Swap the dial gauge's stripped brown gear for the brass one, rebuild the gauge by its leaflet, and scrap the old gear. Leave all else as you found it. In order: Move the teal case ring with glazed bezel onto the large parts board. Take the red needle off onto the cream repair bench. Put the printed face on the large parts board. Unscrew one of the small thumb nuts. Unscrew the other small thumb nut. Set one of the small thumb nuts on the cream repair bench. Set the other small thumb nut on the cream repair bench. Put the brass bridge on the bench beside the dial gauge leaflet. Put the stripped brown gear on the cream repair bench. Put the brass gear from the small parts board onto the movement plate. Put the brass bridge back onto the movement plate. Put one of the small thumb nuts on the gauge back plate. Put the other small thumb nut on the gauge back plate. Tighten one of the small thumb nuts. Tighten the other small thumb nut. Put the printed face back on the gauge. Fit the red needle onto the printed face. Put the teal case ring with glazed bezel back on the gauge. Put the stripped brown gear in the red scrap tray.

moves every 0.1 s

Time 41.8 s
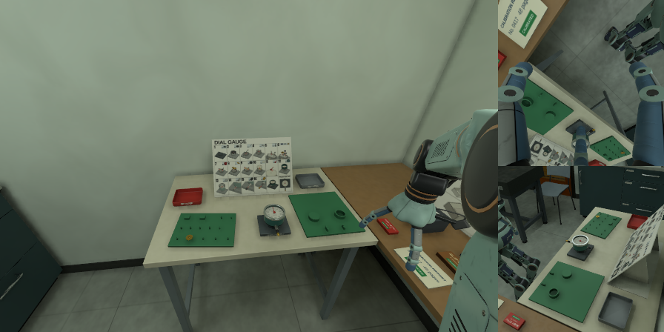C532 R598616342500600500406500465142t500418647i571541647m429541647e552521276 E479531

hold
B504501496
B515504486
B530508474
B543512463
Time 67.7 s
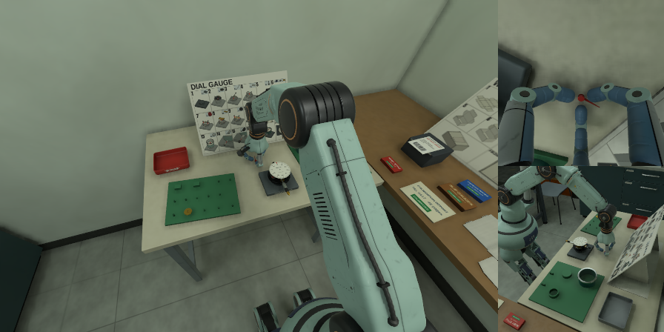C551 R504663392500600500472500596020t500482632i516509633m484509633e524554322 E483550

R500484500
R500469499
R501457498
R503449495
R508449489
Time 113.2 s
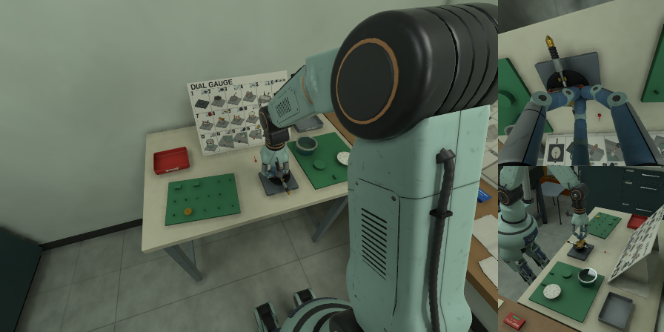C551 R518643360507600505406505533003t500490645i508503646m491504645e532524294 E483550

R500502500496442497500
R500502500496440497500i495499498m503500499
R500502500496441497500
R500502501496441497500
R500502501496441497500
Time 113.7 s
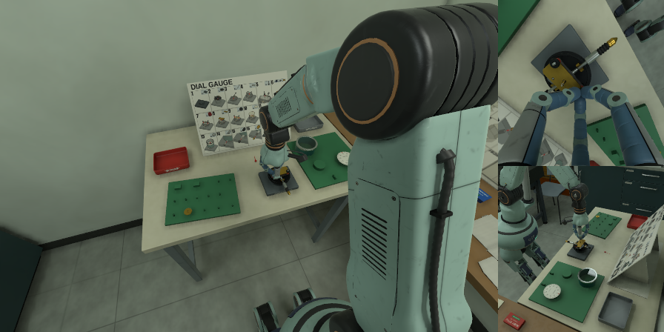C551 R518643360507600505429509430002t500491645i508503646m491504644e532524294 E483550

R500503501497454497500t500501499i496499498m502500499
R500503500498478499500t500497501i501502500m498502501
Rt500492502i506505501m494504502
R500502501500500500500t500492502i507505501m493505502
Rt500492501i507505501m493505502
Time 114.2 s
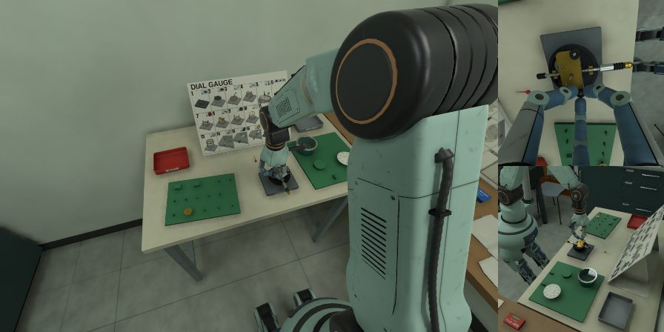C551 R518644360507600505464507407013t500485646i513507646m487507646e532524294 E483550

Rt500496500i504503500m497503501
Rt500499500i501501500
R500500500
Rt500501500
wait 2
R500494500
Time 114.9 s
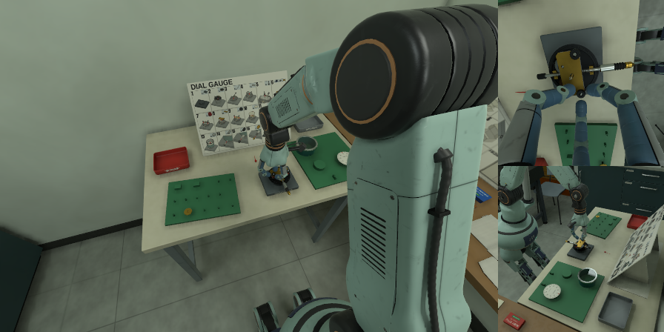C551 R518643360507600505464507407020t500482647i516509646m484509647e532524294 E483550

R500488500500501500500
R500487500500507500500m500499500
R501489501501515501500
R503492501502529502500
R504494501502542503500t500499500i501500500m499501500
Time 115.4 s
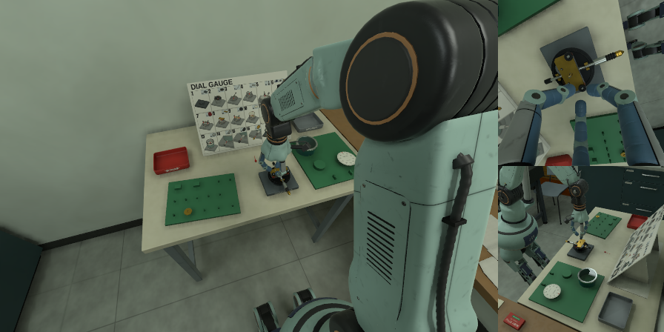C551 R519638360506600505436508424020t500482647i516509646m484509647e533522291 E483550

R505496501502550504500
R505497502502553504500
R505498502502554504500
R505498501502554504500
R505499501502555504500
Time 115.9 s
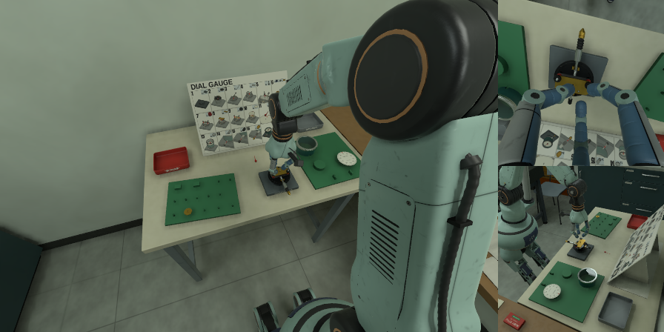C551 R522636361503600504401502514022t500481647i517509646m483510647e535521291 E483550

R505499501501555503500
R505500502500554503500
R505500502500554504500
R505499502500552503500
R505499501500550503500
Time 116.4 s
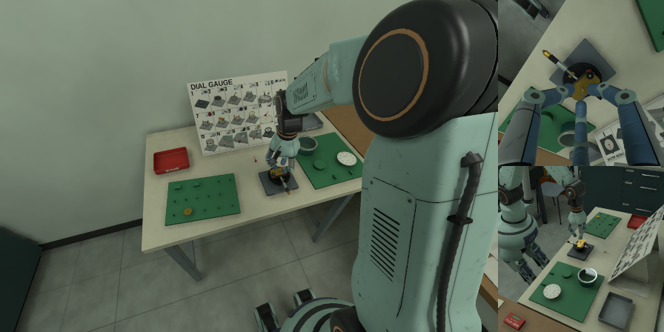C551 R524636362500600503459498591022t500481647i517509646m483510647e536522291 E483550

R504500501500544502500
R503500501500533502500
R501500501500515501500
R500500500500501500500
R501500500500509500500
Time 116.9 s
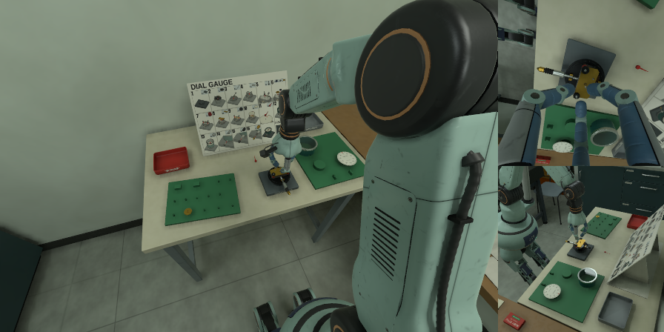C551 R525636362499600503496497600022t500481647i517509646m483510647e537522291 E483550

R502500501500526502500
R504500501499539502500
R505500501498546502500
R505500502499548503500
R505500501499549503500
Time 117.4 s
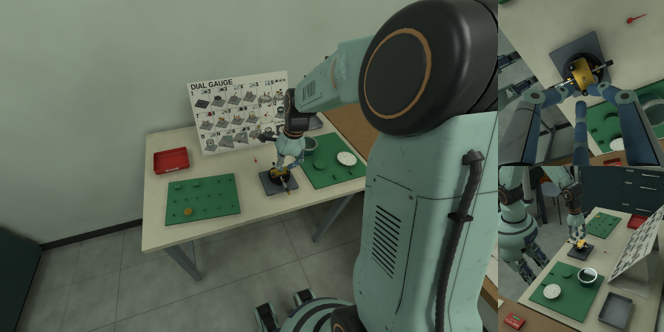C551 R528636363497600502569501572022t500481647i517509646m483510647e538522292 E483550

R504500501498550502500
R504500501497549502500
R504501501497549502500
R505501501497550502500
R505501501497550502500
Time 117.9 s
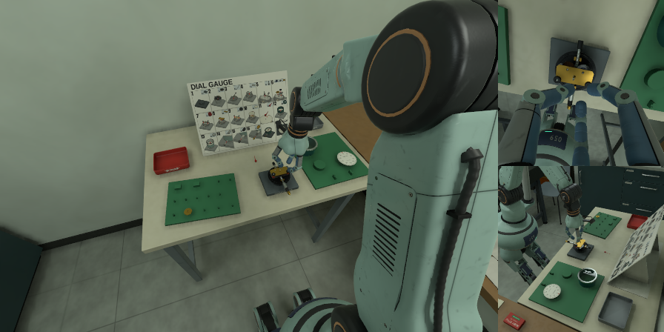C551 R530636364494600501599506487022t500481647i517509646m483510647e539522293 E483550

R505501501497550502500
R504501501496549502500
R504501501496547502500
R504502501497540501500
R503503501497530501500
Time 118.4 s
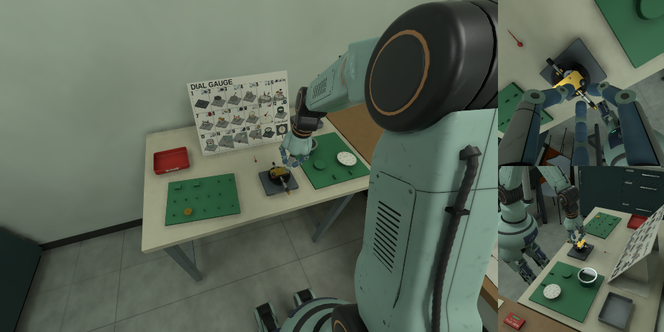C551 R532637364492600501556505417022t500481647i517509646m483510647e540523294 E483550

R501505501498517501500
R500506501
R500504500500501500500
hold
hold
hold
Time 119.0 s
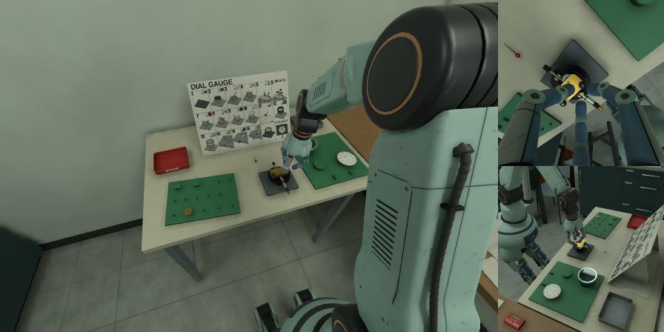C551 R532639364491600500547505412022t500481647i517509646m483510647e540524295 E483550

R501504500t500502499i497499499m503498499
R501507501t500506498i493496497m507496497
R501510501t500502499i498499499m503498499
R501511501t500504498i495497497m506497497
R500509500t500497502i503502502m497502502
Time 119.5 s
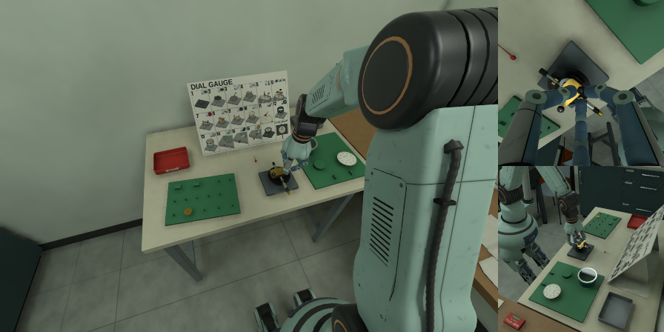C551 R533643365491600500547504412012t500485645i512507644m488507645e540525297 E483550

R500505500t500497502
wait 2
R500500500
hold
Rt500505500i496498500m504497500
hold
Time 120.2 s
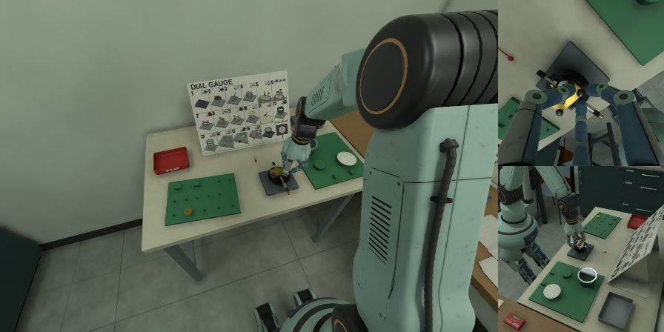C551 R533644365491600500547505412017t500483647i515508647m486508647e540525298 E483550

Rt500505500i496498500m505497500
Rt500505500i496497500m505497500
Rt500505500i496497500m501500500
Rt500502499i498499499m503498498
Rt500504497i494497496m507496496
Rt500505497i493496496m508495496
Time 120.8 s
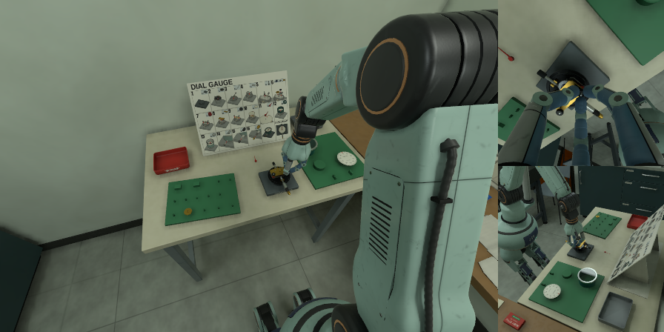C551 R533644365491600500547505412006t500489646i510506646m491505646e540525298 E483550

Rt500503498i496498498m505498498
Ri496498498
Rt500504498m505498497
Ri495497497m506497497
hold
R500501500501496499500
R500501500502476499500
R500501500504453500500
R500501500505442500500
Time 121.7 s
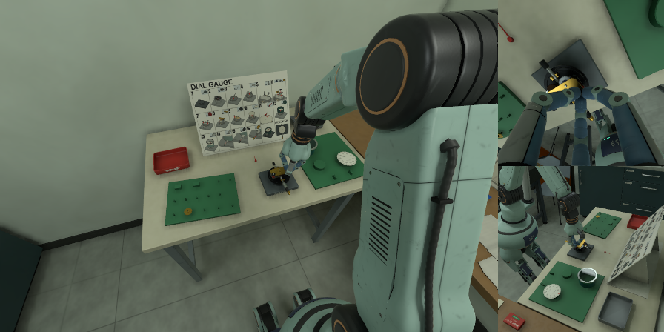C551 R533644365491600500575507435003t500491645i508506645m492504646e540525298 E483550

R500502500505441500500
R500502501505441500500
R500502501505440500500
R499502500505441500500
R499502500505440500500
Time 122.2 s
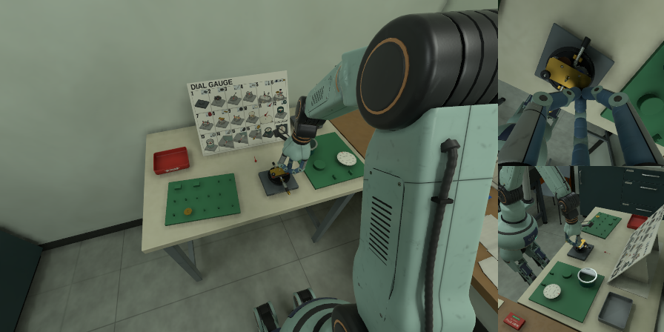C551 R533644365491600500592508538001t500491645i508506645m493504645e540525298 E483550

R499502500505440500500
R499502500505440500500
R499502500505440500500
R500502500505440500500
R500502500505440500500
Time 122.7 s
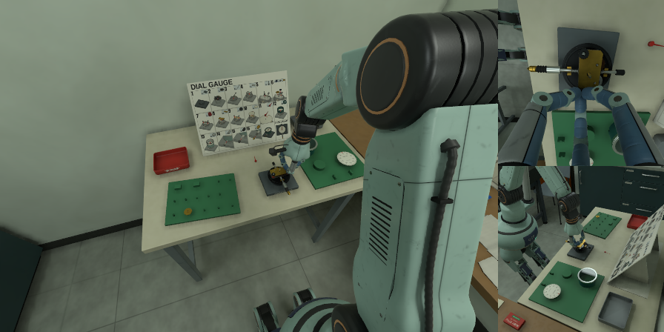C551 R533644365491600500506500600001t500492645i508506645m493504645e540525298 E483550

R499502500506440500500
R499502499506439500500
R500502499505440499500
R500503500505441499500
R500503500505441500500
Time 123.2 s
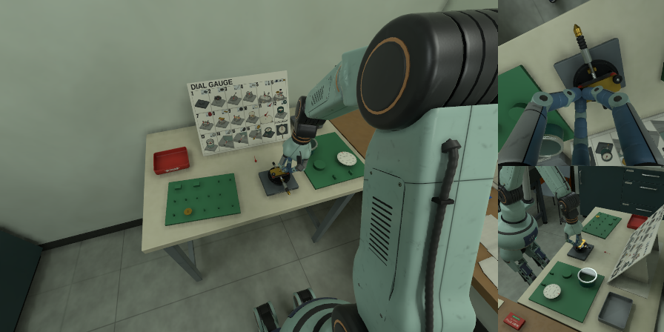C551 R533643365491600501413492548001t500492645i507506645m493504645e540525298 E483550

R500502500505441500500
R500502500505441499500
R500502500505441499500
R500502500505441499500
R500503500505440500500
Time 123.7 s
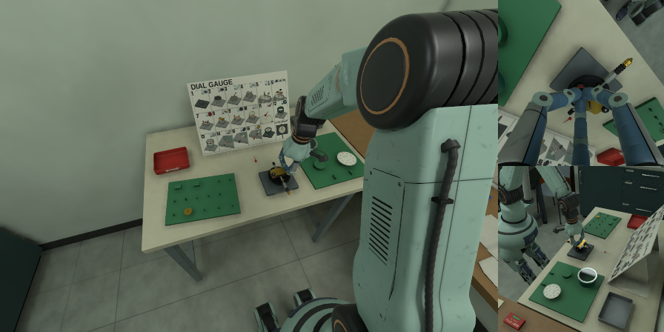C551 R533643365491600500418493444001t500492645i507506645m492504645e540525298 E483550

R500502500505448500500
R500501500501490500500t500499501i500498500m502500499
R500500500497533500500t500494501i504501501m497503500
R500499500495554500500t500491502i507503502m493505501
R500498500495558500500i507504502
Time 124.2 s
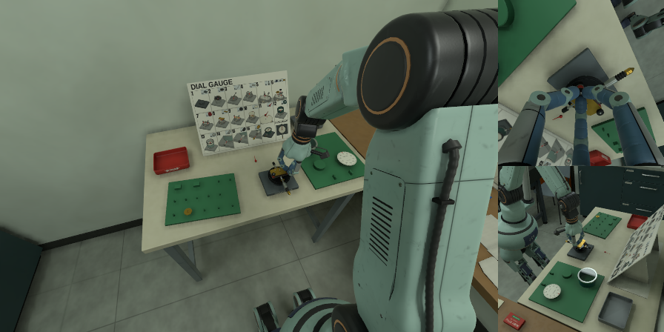C551 R533643364491600500416493446008t500487646i510506646m490506645e540525297 E483550

R500498500495560500500
R500499500495560500500i502501500
R500499500495559501500
R500499501495558501500
R500500500494559500500
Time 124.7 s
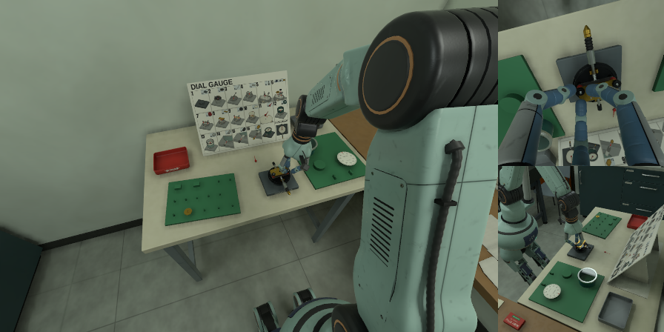C551 R533642365491600501416492553018t500483647i515508646m486508646e540525297 E483550

R500500500494559500500
R500500500495559500500
R500500500495559500500
R500500500495559500500
R500500500495558501500
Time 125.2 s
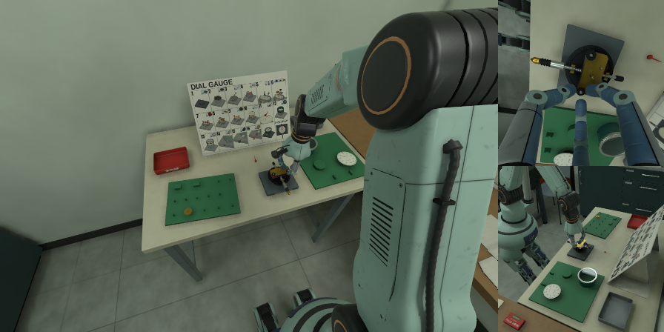C551 R533642365492600500510501599018t500483647i515508646m486508646e540525297 E483550

R500500500495559501500
R500500500495559500500
R500501500495559500500
R500502500495558500500
R501503500495560500500
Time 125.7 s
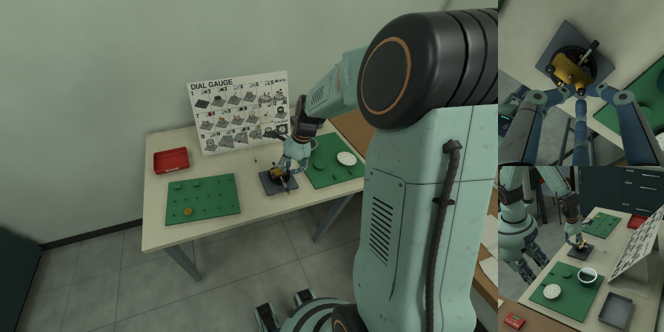C551 R533643365491600500594508534018t500483647i515508646m486508646e540525297 E483550

R500503500495559500500
R500503500495559500500
R500502500495559500500t500506500i496498500m504498500
R500501500495559500500
R500500500496554500500t500506500i496498500m504497500
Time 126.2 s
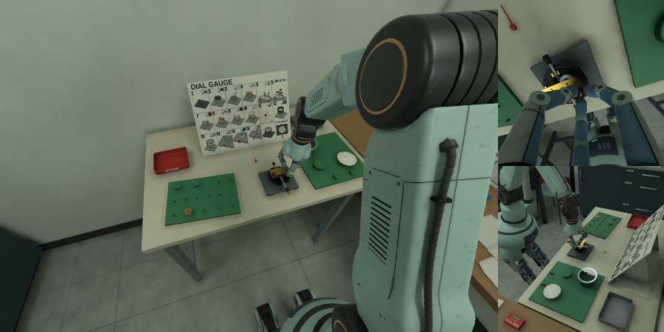C551 R533644365491600500571506430011t500487647i512507647m488507647e540525298 E483550

R500500500497534500500t500501499i496497500m504497500
R500500500499512500500t500502499i499499499m501499499
Rt500506497i495497497m505497497
Rt500507497i494497496m506495496
R500501500500496500500
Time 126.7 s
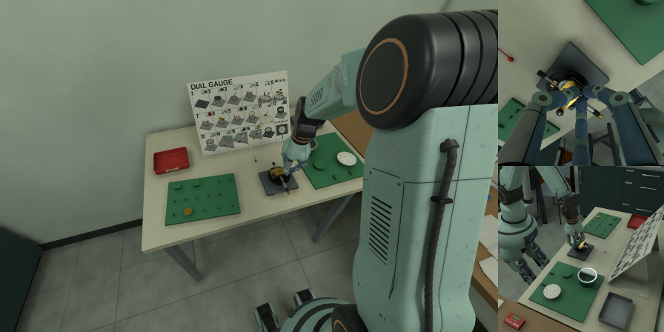C551 R533644365491600501547505412007t500489646i510506646m490506646e540525298 E483550

R500501500502475500500
R500501500504453500500
R500501500505443500500m505497497
R500501500505441500500
R500501499505439500500
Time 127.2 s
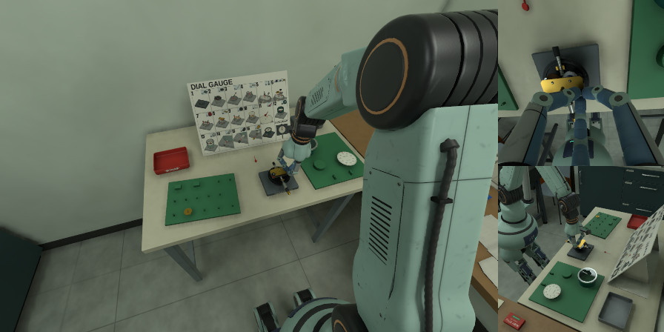C551 R533644365491600500596509473003t500491646i508505645m490504646e540525298 E483550

R500502499505440500500
R500502500505440500500
R500502500505441500500
R500502500505440500500
R500502500505441500500
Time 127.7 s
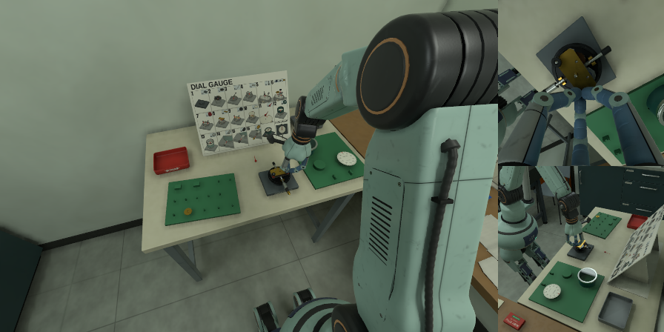C551 R533644365491600500566506575001t500493645i508505645m491504645e540525298 E483550

R500502500505440500500
R500502500506440500500
R500502500506440500500
R500502501505441499500
R500502501505440499500
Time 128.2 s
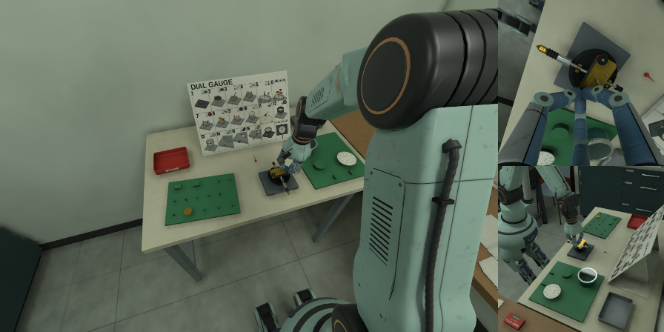C551 R533644365491600501462496593001t500493645i508505645m491504645e540525298 E483550

R499502500505440500500
R499502500505441500500
R499502500505440500500
R499502500505440499500
R500502500505441499500
